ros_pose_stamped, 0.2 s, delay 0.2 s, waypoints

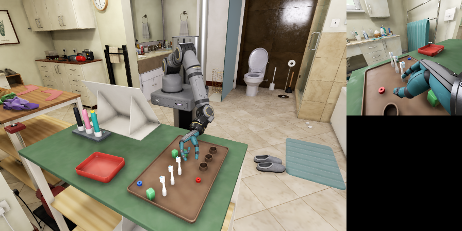R 535 362 59, 60 50 -63, 65 -76 0, 19, tips 13 17 105, 13 61 106, 5 36 62. Base. Camera 1039 601 507, -77 -47 -43, -51 86 -4
pose: {position: {x: 0.5352, y: 0.3621, z: 0.0593}, orientation: {x: -0.846, y: -0.312, z: -0.407, w: 0.148}}
gripper: {position: 0.0187}
thumb: {thumb_x: 0.0128, thumb_y: 0.0175, thumb_z: 0.1049}
index: {index_x: 0.0125, index_y: 0.0610, index_z: 0.1058}
middle: {middle_x: 0.0051, middle_y: 0.0365, middle_z: 0.0621}
base: {forward: 0.0000, left: 0.0000, turn_left: 0.000}

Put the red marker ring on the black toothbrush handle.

pose: {position: {x: 0.5532, y: 0.3867, z: 0.0353}, orientation: {x: -0.839, y: -0.326, z: -0.407, w: 0.157}}
gripper: {position: 0.0195}
thumb: {thumb_x: 0.0130, thumb_y: 0.0170, thumb_z: 0.1048}
index: {index_x: 0.0124, index_y: 0.0608, index_z: 0.1058}
middle: {middle_x: 0.0047, middle_y: 0.0369, middle_z: 0.0619}
base: {forward: 0.0002, left: -0.0008, turn_left: 0.000}
